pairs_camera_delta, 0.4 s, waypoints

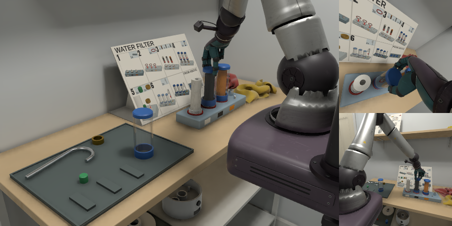R 152 -158 1142, 0 92 38, -25 -37 89, 49, tips 14 14 125, 25 78 125, 5 78 125, -10 41 57, -21 40 52. Base. Camera 484, 0 -92 -39

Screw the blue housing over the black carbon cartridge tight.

position x=-3 y=-1 z=+0 rotation rx=+1.0 ry=+22.7 rz=+9.4 grip=-15 thumb thumb_x=+6 thumb_y=+37 thumb_z=-10 index index_x=-2 index_y=-19 index_z=-3 middle middle_x=+1 middle_y=-18 middle_z=-5 ring ring_x=+0 ring_y=+1 ring_z=-1 little little_x=+0 little_y=+1 little_z=-1
